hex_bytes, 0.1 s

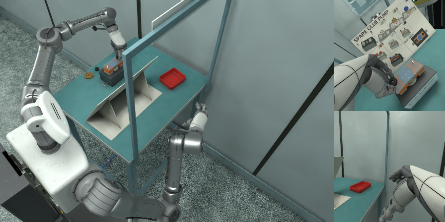R 166 1056 771, -21 70 68, 62 -45 65, 104, tips 9 -10 133, 25 112 135, 7 113 135, -11 113 131. L -227 1086 1200, 1 100 0, -63 0 77, 17, tips 15 -30 134, 26 -69 136, 6 -59 133, -11 -46 60. Base. Camera 1220, 4 80 60, 100 -5 0

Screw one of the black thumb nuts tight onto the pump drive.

8027FC7F98008008000008008008008008008008008008008008008008047F97FE800800800D757FD812801800800800800800800800800800800800800
